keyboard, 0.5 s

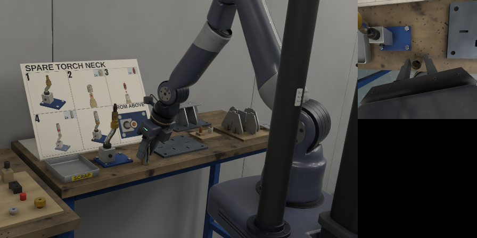R -65 475 1196, -32 92 22, 58 0 81, 36. Base. Camera 513, 2 29 96, 100 -8 0

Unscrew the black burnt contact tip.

> a1 r58 s1 k1 e2
